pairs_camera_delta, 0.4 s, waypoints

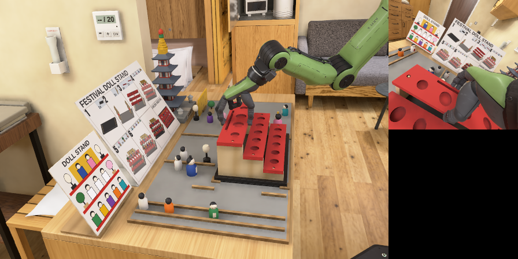R 127 -26 1040, 5 92 39, -96 -6 26, 64, tips 13 7 124, 24 85 125, 6 85 125, -10 43 56. Base. Camera 592, -7 -89 -45

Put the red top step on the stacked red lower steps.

position x=+0 y=+0 z=+0 rotation rx=+0.1 ry=+0.0 rz=+0.0 grip=+6 thumb thumb_x=+0 thumb_y=-4 thumb_z=+0 index index_x=+0 index_y=+4 index_z=+0 middle middle_x=+1 middle_y=+3 middle_z=+0 ring ring_x=+0 ring_y=-1 ring_z=+1
